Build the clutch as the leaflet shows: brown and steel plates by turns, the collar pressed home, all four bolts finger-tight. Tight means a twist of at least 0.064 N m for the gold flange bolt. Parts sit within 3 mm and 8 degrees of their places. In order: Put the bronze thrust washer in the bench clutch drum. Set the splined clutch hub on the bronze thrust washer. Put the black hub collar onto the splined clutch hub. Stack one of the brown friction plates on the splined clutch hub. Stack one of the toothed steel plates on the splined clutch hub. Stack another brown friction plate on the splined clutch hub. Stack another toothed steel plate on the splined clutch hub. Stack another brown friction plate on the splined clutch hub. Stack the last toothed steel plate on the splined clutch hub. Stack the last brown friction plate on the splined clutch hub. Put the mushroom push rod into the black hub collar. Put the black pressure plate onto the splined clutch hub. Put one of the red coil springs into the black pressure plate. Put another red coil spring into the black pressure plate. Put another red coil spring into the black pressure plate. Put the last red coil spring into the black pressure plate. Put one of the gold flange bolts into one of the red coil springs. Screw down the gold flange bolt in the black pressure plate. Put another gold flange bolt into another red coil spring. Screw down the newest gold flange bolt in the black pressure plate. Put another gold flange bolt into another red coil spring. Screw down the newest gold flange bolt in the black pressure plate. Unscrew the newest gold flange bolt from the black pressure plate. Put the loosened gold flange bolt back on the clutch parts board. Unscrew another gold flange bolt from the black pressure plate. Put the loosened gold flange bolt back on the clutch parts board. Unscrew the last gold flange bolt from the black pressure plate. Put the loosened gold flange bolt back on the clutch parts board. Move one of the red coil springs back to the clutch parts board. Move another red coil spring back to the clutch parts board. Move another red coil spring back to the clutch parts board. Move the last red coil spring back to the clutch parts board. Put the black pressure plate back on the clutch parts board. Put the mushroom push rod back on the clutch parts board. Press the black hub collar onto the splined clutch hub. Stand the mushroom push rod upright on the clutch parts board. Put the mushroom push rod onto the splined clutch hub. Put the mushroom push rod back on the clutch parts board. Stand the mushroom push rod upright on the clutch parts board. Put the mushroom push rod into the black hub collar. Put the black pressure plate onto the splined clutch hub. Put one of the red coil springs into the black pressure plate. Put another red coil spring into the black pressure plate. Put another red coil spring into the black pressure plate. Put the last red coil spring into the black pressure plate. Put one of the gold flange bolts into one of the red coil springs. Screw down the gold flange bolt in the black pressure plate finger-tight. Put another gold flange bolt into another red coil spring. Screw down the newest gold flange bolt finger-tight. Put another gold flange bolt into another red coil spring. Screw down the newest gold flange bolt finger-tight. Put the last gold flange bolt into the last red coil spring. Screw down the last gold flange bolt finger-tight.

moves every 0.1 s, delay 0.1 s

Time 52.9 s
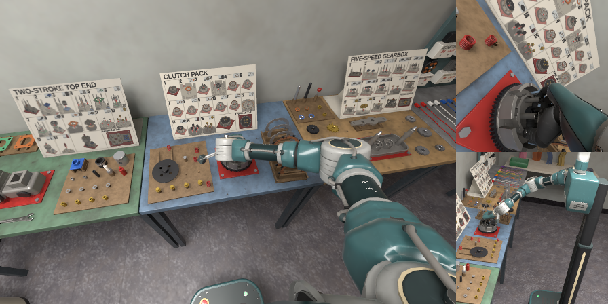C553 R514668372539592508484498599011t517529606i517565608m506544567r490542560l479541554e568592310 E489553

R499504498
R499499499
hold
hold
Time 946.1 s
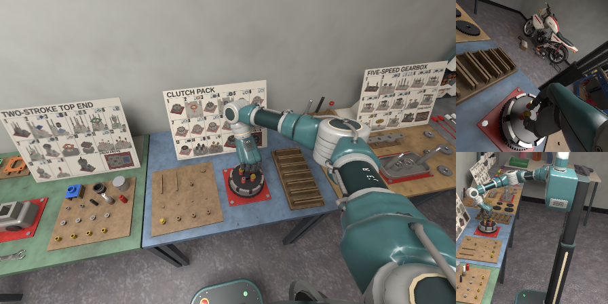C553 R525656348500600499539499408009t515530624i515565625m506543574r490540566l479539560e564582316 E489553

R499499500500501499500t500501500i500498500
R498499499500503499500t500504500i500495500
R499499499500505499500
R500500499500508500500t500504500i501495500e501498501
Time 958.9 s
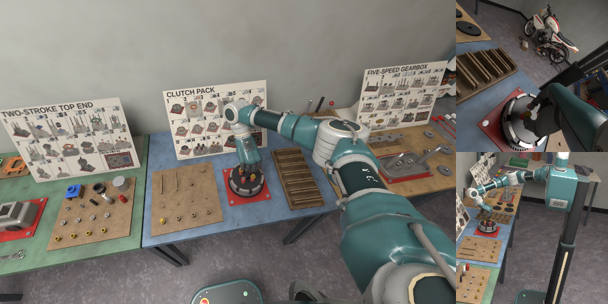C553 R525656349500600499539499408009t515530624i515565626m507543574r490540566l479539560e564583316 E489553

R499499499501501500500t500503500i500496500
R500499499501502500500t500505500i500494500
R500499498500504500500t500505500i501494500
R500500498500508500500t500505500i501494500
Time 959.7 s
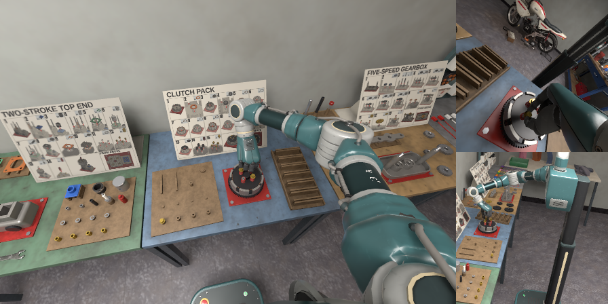C553 R525656349501600500505500400002t515534624i516557626m507543574r490540566l479539560e569584313 E489553

R499500499501554501500t502512496i502489495e534506483
R499500499501555501500i502488496m500500497r500500497l501500497
R498500499500555501500t502511497m500500497r500500497l500500498
R499500500501555501500m500500497r500500497l500500498e542500472
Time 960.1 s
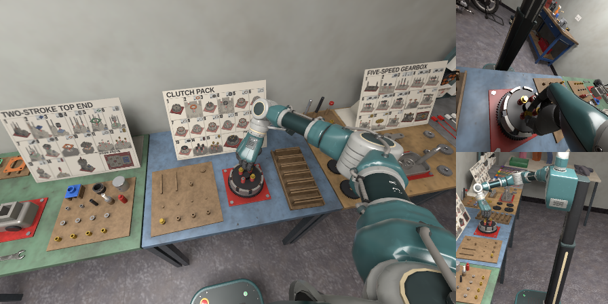C553 R525656349501600500431501428000t515535624i517557625m507543570r490540562l479539556e584587304 E489553

R499500500501555501500i501489496m500500497r500500497l500500498
R499500499501554501500
R499500499501548501500m500500497r500501497l500501498
R499500499501542500500
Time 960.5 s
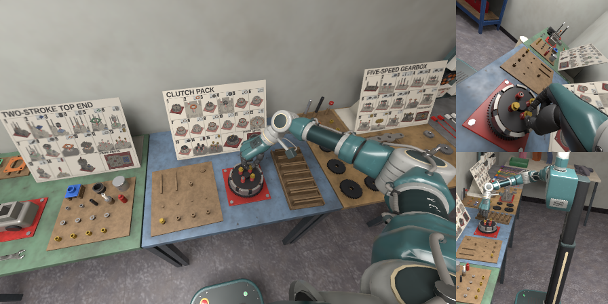C553 R524656350501600499400501491000t515535624i516557625m507543567r490540559l479539554e597585295 E489553

R499500499501539500500m500500497l500501498
R499500498501537500500e512500485
R498500498501536501500m500501498r499501499l500501499e507514482
R498500498501536501500e501528478
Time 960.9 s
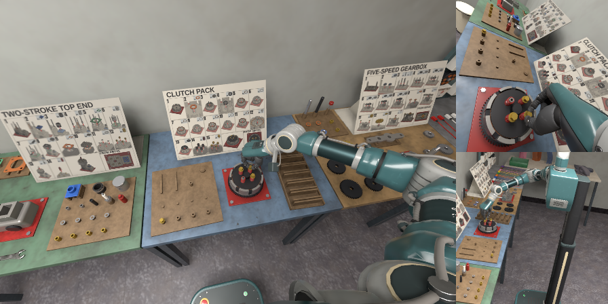C553 R525656349501600500416501554000t515535624i516557625m507544564r490541557l478541552e604586286 E489553

R498500499500541500500e492542475
R499500499500548500500t503512496m500501499r500502499e482549476
R499500499501553500500
R499499500501555500500
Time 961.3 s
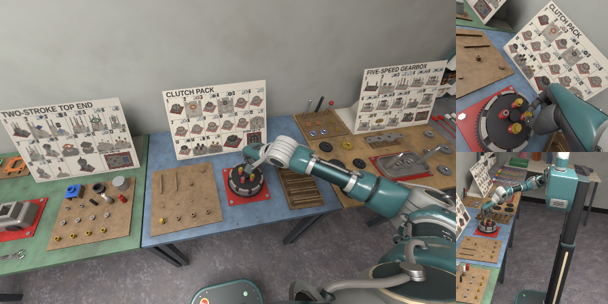C553 R524656349500600499465501594001t514535624i516557625m507545563r490543556l478542551e598604277 E489553

R499499500501556499500
R499499499500556499500
R499499499500556499500e444530509
R499499499500555499500
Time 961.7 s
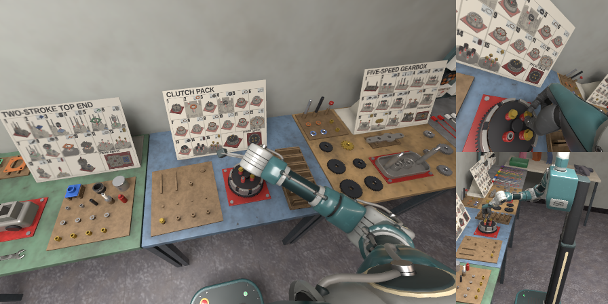C553 R525656350499600500535500594001t515535624i516557625m507545562r490543556l478542551e583617277 E489553

R498499498500538499500
hold
R499499498499503499500
hold
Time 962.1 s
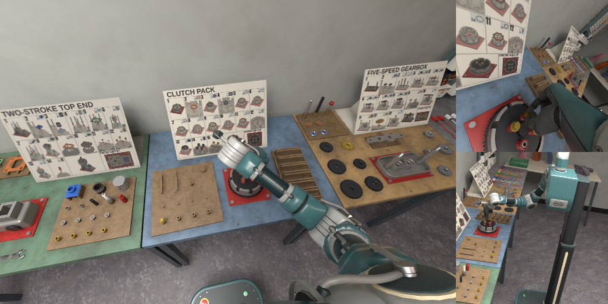C553 R525656349500600501578500562001t514535624i516557625m507545562r490543556l478542551e568623279 E489553

R498499499
hold
hold
R499499498500497500500t502507498i501494498
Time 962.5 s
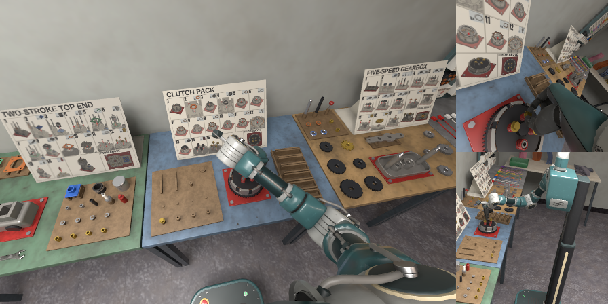C553 R525656349500600500579500562001t515535624i516557625m507545562r490543556l478542551e567623280 E489553

R500499498500491500500t500501500i500499500
R501499498500474500500t500499500i500501500e531489495
R500499499500457500500t500498500i500501500
R500499499500448500500t500498500i500501500
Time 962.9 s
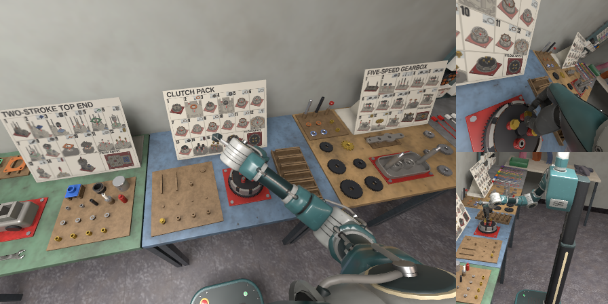C553 R526656349501600500566500575003t515534624i516559626m507545562r490543556l478542551e573621279 E489553

R499499499500446500500t500498500i500502500e553467494
R499499499500446500500t499497499i499503499
R499499499500447500500t500498500
R499499499500450501500i500503500m500500502r500499502l500499503
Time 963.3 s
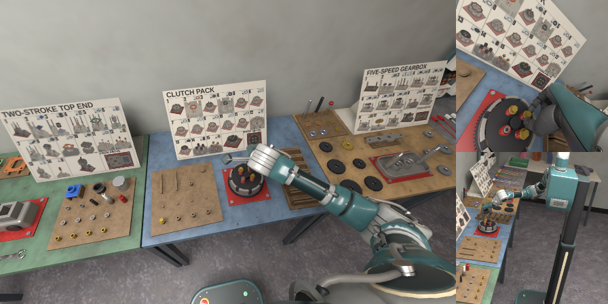C553 R525656349501600500484500599008t515530624i515561625m507545562r490543556l478542551e597605276 E489553

R499499499499453501500i500502500m500498507r500498506e523461513
R499499499499457500500m500499505r500499504l501498506
R500499500500460501500m499499507r500497504
R500499500500461501500m499500505r500498504l500500503
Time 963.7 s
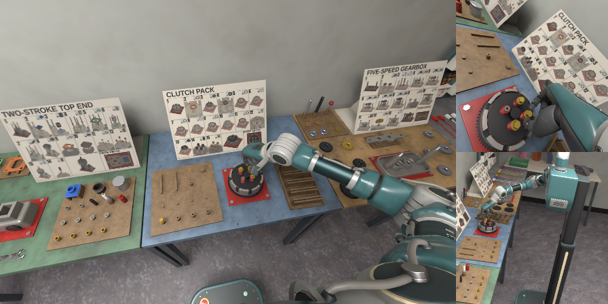C553 R524656349502600500426501567009t515530624i515564625m507544568r490541561l478540556e603592282 E489553

R500499500500461500500m500500505l500500502
R498499499499460500500
R498499499499457501500m500500502r500501502
R498499499500452501500l501500501
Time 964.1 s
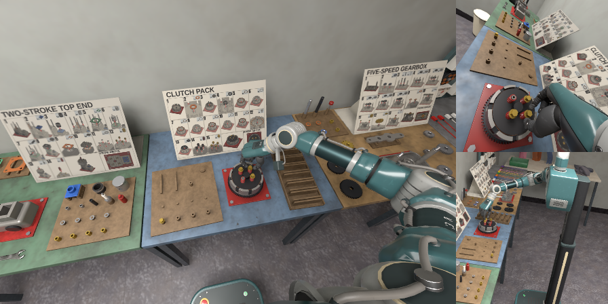C553 R525656349501600500403501523009t515530624i516564625m507543573r490539564l478539559e600590287 E489553

R499500498500448500500
R499500498499447499500
R499500499499453499500
R499499499500473499500
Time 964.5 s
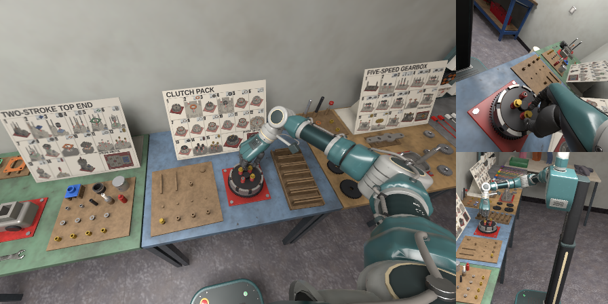C553 R524656349499600500418500443009t515530624i516564625m506543574r490540566l479539559e584593301 E489553

R500500498500491499500
hold
hold
hold
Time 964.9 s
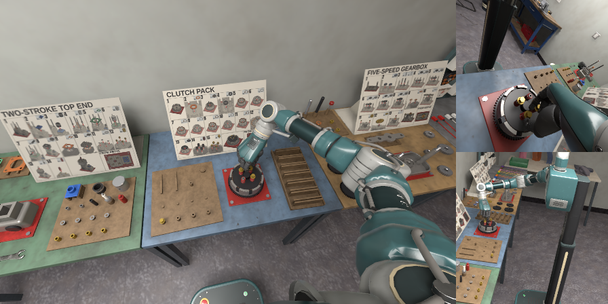C553 R525656349500600500427500431009t515530624i516564625m506543574r490540566l479539559e582593302 E489553

R499498500500499499500
R500498500500498499500
R500498499
hold
